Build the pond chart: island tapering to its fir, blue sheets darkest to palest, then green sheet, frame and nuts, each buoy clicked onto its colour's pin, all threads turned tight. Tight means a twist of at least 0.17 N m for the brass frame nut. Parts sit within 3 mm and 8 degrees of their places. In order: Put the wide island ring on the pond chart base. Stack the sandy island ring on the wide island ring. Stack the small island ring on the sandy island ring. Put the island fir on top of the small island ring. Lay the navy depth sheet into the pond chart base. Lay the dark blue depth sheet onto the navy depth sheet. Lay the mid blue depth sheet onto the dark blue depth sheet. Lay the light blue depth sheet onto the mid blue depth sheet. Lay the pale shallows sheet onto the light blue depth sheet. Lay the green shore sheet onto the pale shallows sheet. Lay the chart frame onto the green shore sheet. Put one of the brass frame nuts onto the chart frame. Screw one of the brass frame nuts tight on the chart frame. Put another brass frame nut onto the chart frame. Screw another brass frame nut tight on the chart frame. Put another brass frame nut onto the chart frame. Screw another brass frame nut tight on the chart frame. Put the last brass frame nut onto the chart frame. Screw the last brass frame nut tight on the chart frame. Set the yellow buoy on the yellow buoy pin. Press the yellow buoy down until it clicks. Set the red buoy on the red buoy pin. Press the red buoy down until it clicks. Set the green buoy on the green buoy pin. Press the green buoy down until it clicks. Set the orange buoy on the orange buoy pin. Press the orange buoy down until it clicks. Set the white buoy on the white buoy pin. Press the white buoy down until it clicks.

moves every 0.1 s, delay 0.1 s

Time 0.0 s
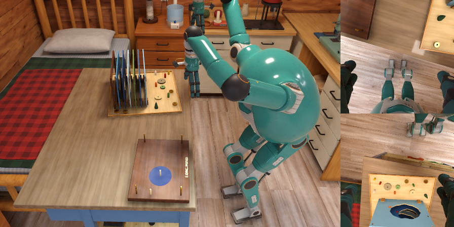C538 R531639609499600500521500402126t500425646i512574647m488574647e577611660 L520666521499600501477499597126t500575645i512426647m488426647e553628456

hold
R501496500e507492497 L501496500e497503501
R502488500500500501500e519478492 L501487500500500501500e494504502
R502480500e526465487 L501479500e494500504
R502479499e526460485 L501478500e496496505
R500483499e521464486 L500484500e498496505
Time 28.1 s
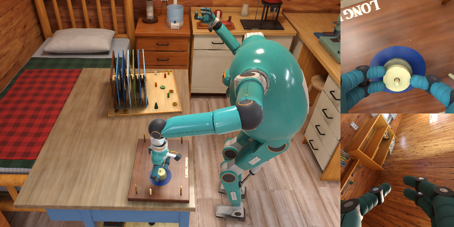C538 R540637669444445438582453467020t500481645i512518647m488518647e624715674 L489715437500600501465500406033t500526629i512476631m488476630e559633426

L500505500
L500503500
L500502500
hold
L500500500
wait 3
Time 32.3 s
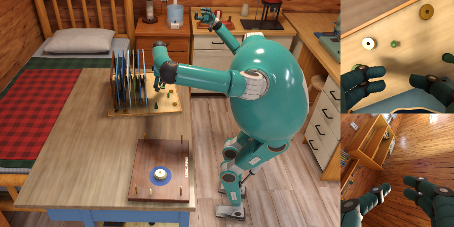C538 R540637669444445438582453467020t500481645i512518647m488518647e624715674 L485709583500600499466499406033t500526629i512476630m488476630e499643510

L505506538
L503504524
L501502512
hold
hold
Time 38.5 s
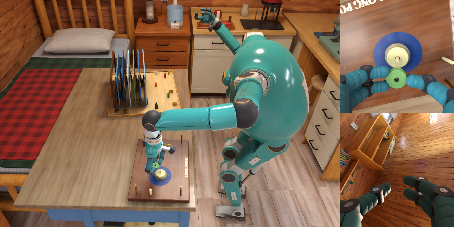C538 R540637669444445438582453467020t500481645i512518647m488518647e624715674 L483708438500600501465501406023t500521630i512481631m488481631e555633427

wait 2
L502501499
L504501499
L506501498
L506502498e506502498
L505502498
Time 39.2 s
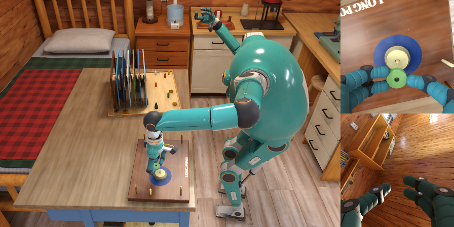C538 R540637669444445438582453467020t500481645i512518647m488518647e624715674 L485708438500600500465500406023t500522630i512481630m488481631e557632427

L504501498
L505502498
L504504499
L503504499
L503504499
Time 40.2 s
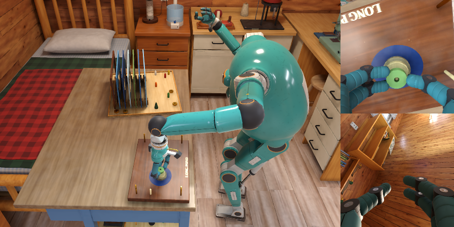C538 R540637669444445438582453467020t500481645i512518647m488518647e624715674 L489712436500600500465500406023t500522630i512482630m488481630e559633426

L500505500
L500506500
L500504500
hold
hold
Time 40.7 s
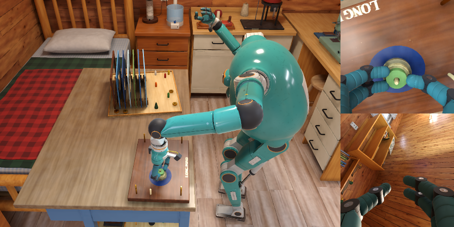C538 R540637669444445438582453467020t500481645i512518647m488518647e624715674 L489715436500600500465500406023t500521630i512482630m488481630e559633427

Lt500498499i500501499m500501499
L500500500t500499500i500501500m500501500
L500499500t500501500i500499500m500499500
L500497500t500503500i500497500m500497500
L500490500t500504500i500496500m500496500
L499483502t500498500i500501500m500501500
L498479512500502501500t500494498i500504499m500504499
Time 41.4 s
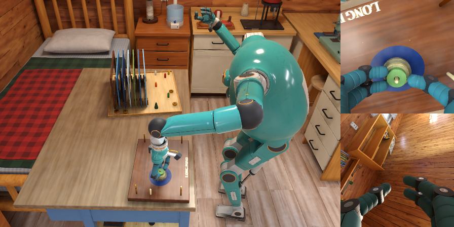C538 R540637669444445438582453467020t500481645i512518647m488518647e624715674 L489713436500600500465500406028t500524630i512479631m488479631e559633426

L496481526500504501500t500496500i500503500m500503500
L493487542500506500500t500496499i500502499m500502499
L491495554500508500500t500500501i500500501m500500501
L491499560500509501500t500499499i500502499m500502499
L493499561501508501500t500501501i500500501m500500501
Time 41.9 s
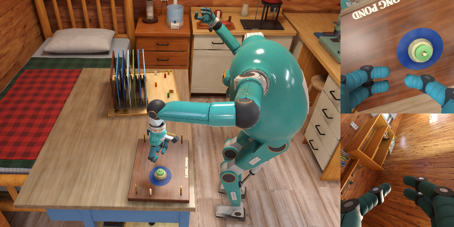C538 R540637669444445438582453467020t500481645i512518647m488518647e624715674 L486705454499600500457500410021t500519629i512482630m488482630e555633428

L494499561501508501500
L495500560501508501500e466503516
L496501561501508501500
L496500561501508501500
L497502561501508500500
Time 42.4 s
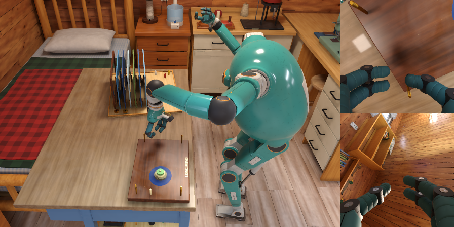C538 R540637669444445438582453467020t500481645i512518647m488518647e624715674 L482705487497600501444499417021t500520630i512482631m488482631e537635435

L497502561501508501500
L497502560501507501500e464503534
L497503561501507501500e465502538
L497504561501508501500e467504541
L498506561501508501500e469506545
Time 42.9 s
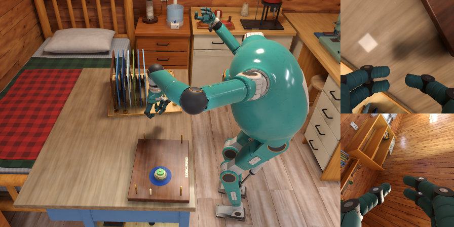C538 R540637669444445438582453467020t500481645i512518647m488518647e624715674 L481706520496600503433500426021t500520630i512482631m488482631e516638453

L498505557502507501500
L498506551501506500500
L499504539501504500500
L500503527501503501500
L500502513
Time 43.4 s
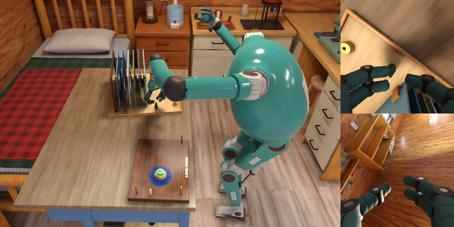C538 R540637669444445439582453467020t500481645i512518647m488518647e624715674 L480709549496600504424500435021t500520630i512482631m488482631e503641476

hold
L499500500
hold
L500501500500500499500
L500509499497497497500
L499518499495493496500
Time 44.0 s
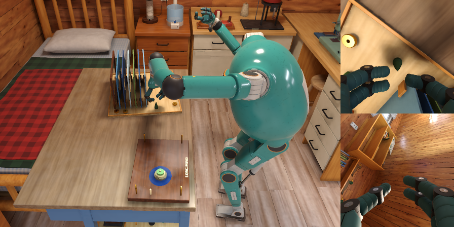C538 R540637669444445438582453467020t500481645i512518647m488518647e624715674 L479709553496600505423500436021t500520630i512482631m488482631e502642479

L499523500496495497500
L500524500499498499500
L500520500
L500515499500500500500
L500508500
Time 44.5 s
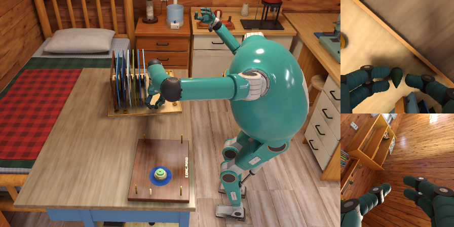C538 R540637669444445438582453467020t500481645i512518647m488518647e624715674 L479720552500600500428500431021t500520630i512482631m488482631e500648482

hold
hold
Lt500495500i500505500m500505500
L500501500
Lt500495500i500506500m500506500
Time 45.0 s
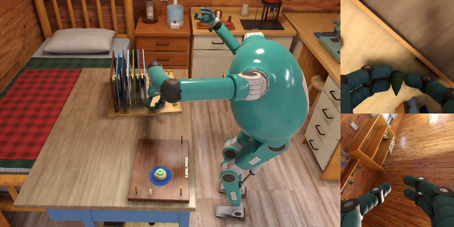C538 R540637669444445438582453467020t500481645i512518647m488518647e624715674 L479722552500600500428500431017t500517630i512484631m488484631e500649482

Lt500496500i500506500m500506500
Lt500501499i500501499m500501499
Lt500499498i500502498m500502498
Lt500498497
Lt500496498i500503498m500503498
Li500503499
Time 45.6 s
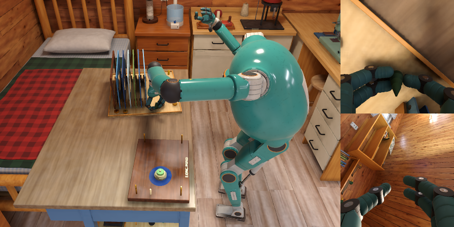C538 R540637669444445438582453467020t500481645i512518647m488518647e624715674 L479723552500600500428500431013t500516629i512487631m488487631e500649482

hold
hold
L500495500
L500488499
L500480494
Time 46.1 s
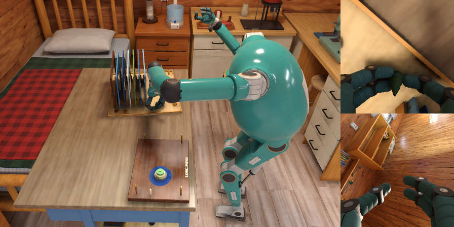C538 R540637669444445438582453467020t500481645i512518647m488518647e624715674 L479722552500600500428500431012t500516629i512487631m488487631e500648482

L500475485
L500477467e512483470
L500483450
L500488442
L500489441
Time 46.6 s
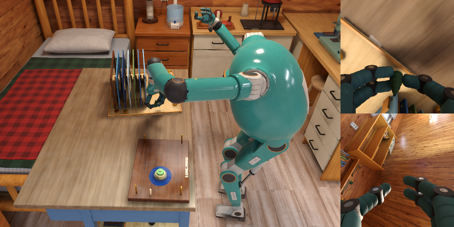C538 R540637669444445438582453467020t500481645i512518647m488518647e624715674 L479711539500600500428500431012t500516629i512487631m488487631e506641469

L501490440
L502492439
L502494440
L502495439
L502496440
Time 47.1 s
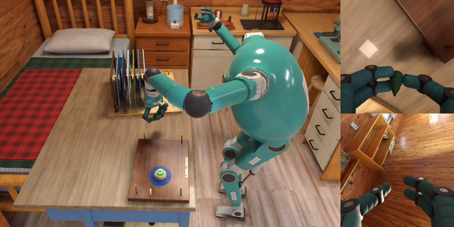C538 R540637669444445438582453467020t500481645i512518647m488518647e624715674 L480706506500600501428500431012t500516629i512487631m488487631e523638445

L502497440
L502498439
L503498439
L504500440
L504502441
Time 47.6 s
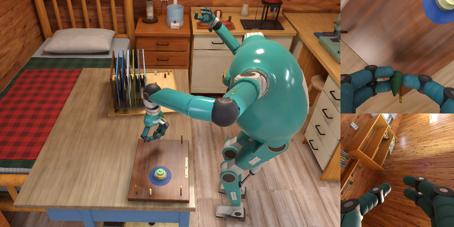C538 R540637669444445438582453467020t500481645i512518647m488518647e624715674 L482705472500600500428500431012t500516629i512487631m488487631e543635432

L505503442
L506504447
L505504460
L503503473
L501501486
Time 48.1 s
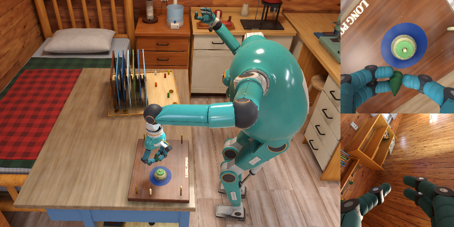C538 R540637669444445438582453467020t500481645i512518647m488518647e624715674 L484706444500600500428500431012t500516629i512487631m488487631e556633427

Lt500498500i500504498m500504498
hold
hold
L501501500500500499500
L502502498
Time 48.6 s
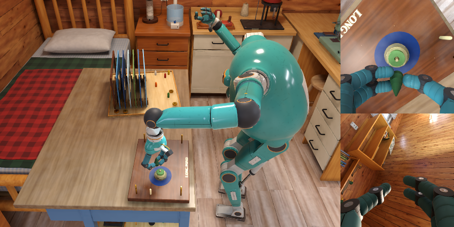C538 R540637669444445438582453467020t500481645i512518647m488518647e624715674 L485706440500600500428500431012t500516630i512487631m488487631e557632427

L503503497501500499500
L503502496
L504502496
L504503496501500499500
L504503497
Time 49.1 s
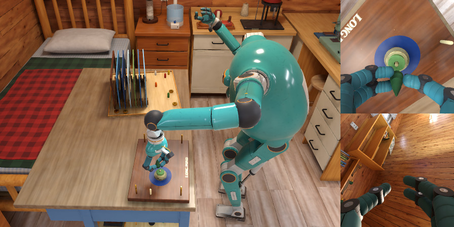C538 R540637669444445438582453467020t500481645i512518647m488518647e624715674 L486708438501600501428501431012t500516630i512487631m488487631e557632427

L503503497
L503504497500500499500
L502505498
L502505498501500499500
L502505499
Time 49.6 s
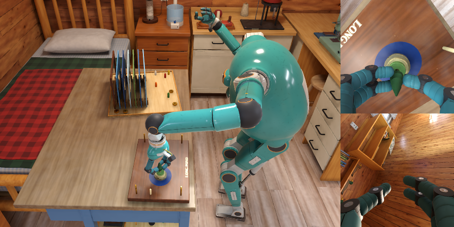C538 R540637669444445438582453467020t500481645i512518647m488518647e624715674 L488710437503600502428503431012t500516630i512487631m488487631e558632427

L501505500
L500506500
L500505500
hold
L500501500
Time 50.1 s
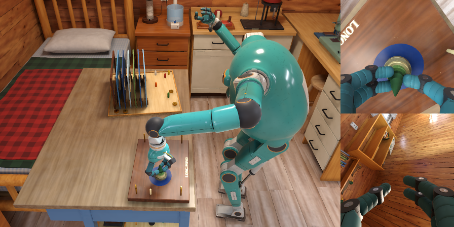C538 R540637669444445438582453467020t500481645i512518647m488518647e624715674 L488712437503600503428504431012t500516630i512487631m488487631e557632427

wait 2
Lt500498499i500502499m500502499
L500500500t500499500i500501500m500501500
L500499500t500501500i500499500m500499500
L500497500t500503500i500497500m500497500
L500491500t500504500i500496500m500496500
L500483500
L499475500t500501500i500496500m500497500
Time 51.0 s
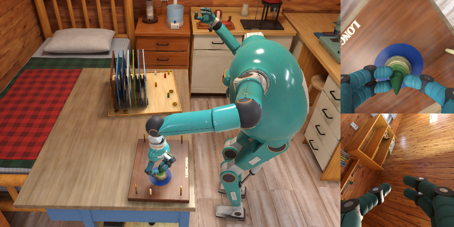C538 R540637669444445438582453467020t500481645i512518647m488518647e624715674 L488710437503600503428504431017t500519630i512485631m488485631e558632427

L499468500
L500462500
L500459499
L500464500
L499474500
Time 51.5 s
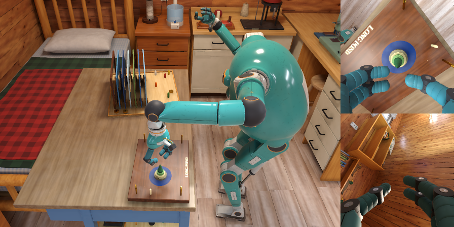C538 R540637669444445438582453467020t500481645i512518647m488518647e624715674 L488693436503600503428504431022t500520630i512481631m488482631e561630427

L499487500
L500496500
hold
L500500500
hold
Lt500506506i500494506m500493506
Lt500522515i500477515m500477515
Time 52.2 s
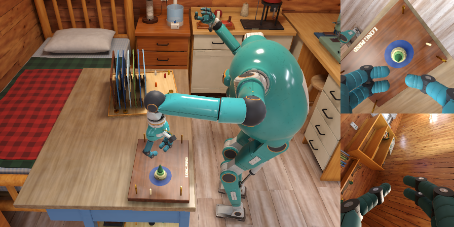C538 R540637669444445438582453467020t500481645i512518647m488518647e624715674 L488685437503600503428504431022t500520630i512481631m488482631e560630427

Lt500538517i500458516m500457516
Lt500545510i500454509m500453509
Lt500531502i500468501m500468501
Lt500518497i500484498m500485498
hold
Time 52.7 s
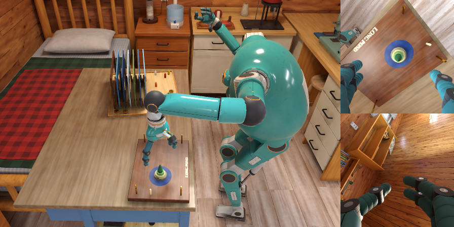C538 R540637669444445438582453467020t500481645i512518647m488518647e624715674 L488685436503600503428504431120t500568648i512431648m488431648e560630427

hold
hold
Lt500501500 B500502499
B499506498
B498510496
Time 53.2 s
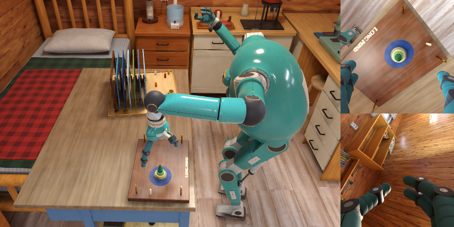C538 R540637669444445439582453467020t500481645i512518647m488518647e624715674 L488685437503600503428504431126t500575645i512426647m488427647e560630427

B497514495
B497517494
B497521492
B496524491
B495527489
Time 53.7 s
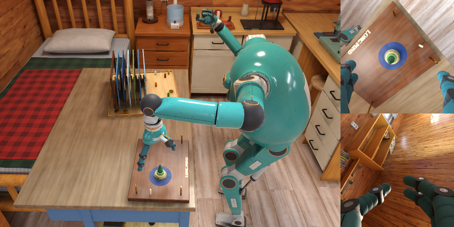C538 R542637663443445440581453465020t500481645i512518647m488518647e626715665 L485685431503600503426504433126t500575645i512426647m488427647e557630420

B495529489
B495532488
B494534487
B494536486
B494537486
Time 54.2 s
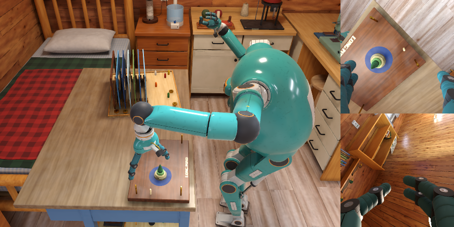C538 R546637649440445442580453462020t500481645i512518647m488518647e629715648 L479685420503600502423504436126t500575645i512426647m488427647e550630406

B494538485
B493538485
B493538486
B494538486
B494537486
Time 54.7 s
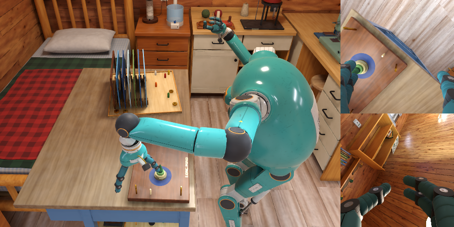C538 R550637631437445446577453457020t500481645i512518647m488518647e633715626 L470685406504600502420504440126t500575645i512426647m488427647e540630388

B494535486
B494534487
B495532488
B495529489
B495526490
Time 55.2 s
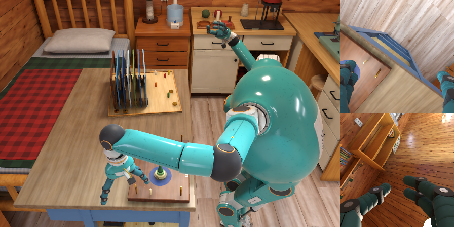C538 R552637615434445449575453453020t500481645i512518647m488518647e635715605 L461685394504600502417504444126t500575645i512426647m488427647e530630373

B496524491
B497521492
B497517493
B497513495
B498509496
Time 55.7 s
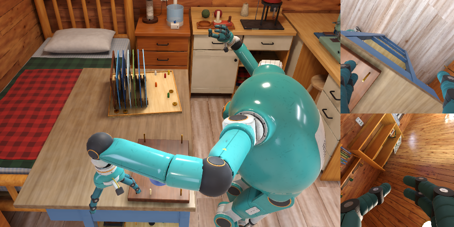C538 R553637604432445451574453451020t500481645i512518647m488518647e636715592 L455686387504600502415504447126t500575645i512426647m488427647e523630363

B499505498
hold
hold
hold
hold
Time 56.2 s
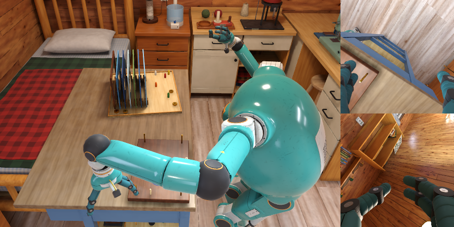C538 R553637602432445452573453450020t500481645i512518647m488518647e636715589 L454685385504600502415504448126t500575645i512426647m488427647e522630361

hold
hold
hold
R501508493501500501500 L498499508503501501500t500493500i500507500m500506500
R501518485502499502500 L496498517507502502500t500488500i500512500m500511500
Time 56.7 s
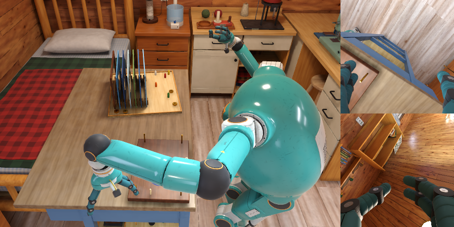C538 R553638602432445452573454450020t500481645i512518647m488518647e636715589 L454685386504600502415504448126t500575646i512426647m488427647e522630361

R502529475503498504500 L493497530511503504500t500489500i500511500m500511500
R503537467504498505500 L490496541516504506500t500491499i500510499m500510499
R502542462505498506500 L488496548520505507500t500493499i500510499m500510499
R500542458506498506500 L487496553522506508500t500494500i500511500m500510500
R493535453506497506500e493522460 L486496555523506509500t500494500i500512500m500512500
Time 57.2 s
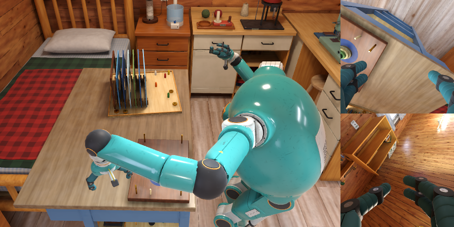C538 R555656585439442446579464450020t500481645i512518647m488518647e637727574 L448683407495595530410509456097t500559645i512445647m488445647e520630362

R486526449505497506500 L486496555524506509500t500493500i500512500m500512500
R477511448504498505500 L487496554523506509500t500492500i500512500m500511500
R470500448504499504500 L487497556523506509500t500492500i500512500m500512500
R465489452503499503500e473508493 L488497556523506508500t500492500i500512500m500512500
R463483455502499502500e468506499 L489498556522506507500t500491500i500512500m500512500
